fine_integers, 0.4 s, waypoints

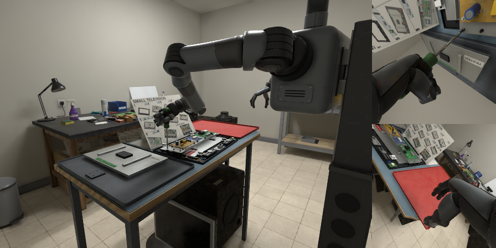R 470 -516 184, 0 0 -100, 84 54 0, 63, tips 16 7 123, 27 86 125, 6 86 125, -16 86 121. L 578 273 171, -30 93 -22, -90 -20 39, 0, tips 23 -35 94, 25 -42 69, 6 -39 66, -13 -36 60. Base. Camera -165 803 370, 70 -68 -22, -70 -72 -1
46959,-51623,18372,14989,27603,9,6254,1649,710,12343,2714,8605,12471,560,8621,12481,-1608,8596,12118,57771,27269,17108,-14223,15687,15496,0,2311,-3484,9417,2456,-4160,6854,560,-3930,6622,-1283,-3563,5977,0,0,0

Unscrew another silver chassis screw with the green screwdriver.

46946,-51586,18393,14985,27606,9,6200,1667,770,12342,2730,8535,12470,560,8677,12457,-1634,8596,12115,57801,27361,17421,-14058,15601,15502,0,2267,-3610,9368,2441,-4089,6615,560,-4098,5908,-1303,-3485,5823,0,2,-3
